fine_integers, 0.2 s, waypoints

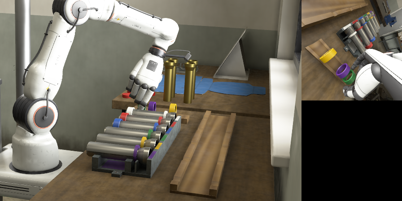R 328 356 42, -34 26 -90, 1 -96 -28, 45, tips 21 21 177, 21 112 178, 9 62 105, -14 57 94, -30 55 84. Camera 750 -1450 495, -20 95 -23, 97 22 5
32809,35601,4161,-28199,-857,4927,4536,2091,2056,17661,2094,11245,17802,926,6199,10509,-1382,5704,9360,-3026,5506,8432

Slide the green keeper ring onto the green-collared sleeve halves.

32834,35596,4087,-28260,-826,4944,3327,2103,2977,17663,2095,10467,17805,927,6197,10450,-1388,5706,9360,-3001,5498,8428
